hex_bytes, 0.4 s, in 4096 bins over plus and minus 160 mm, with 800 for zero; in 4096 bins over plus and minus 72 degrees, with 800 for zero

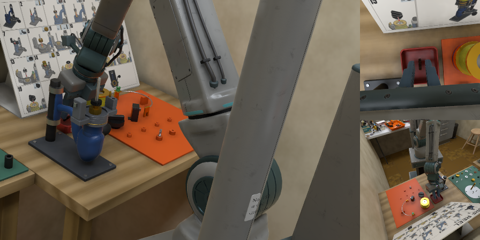R -165 528 1078, -27 94 21, 62 0 79, 20. Camera 564, 8 42 90, 98 -19 0

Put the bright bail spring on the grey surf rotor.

81A80A79F800800800D21
